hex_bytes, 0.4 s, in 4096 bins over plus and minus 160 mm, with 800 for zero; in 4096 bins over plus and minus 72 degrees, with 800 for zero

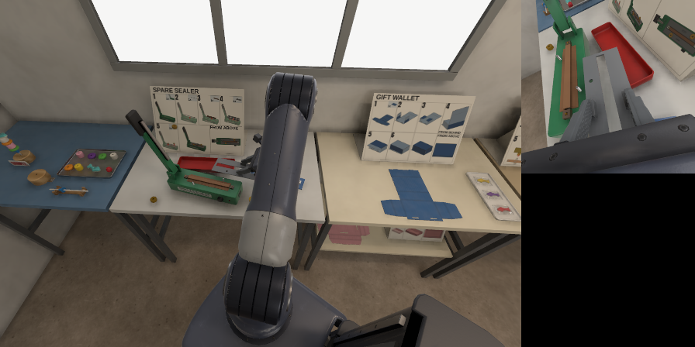R -74 699 618, -76 61 21, 27 1 96, 49. Base. Camera 1551, 0 77 64, 100 0 0

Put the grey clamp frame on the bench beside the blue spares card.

5B1B6D59E800800800A69800800800
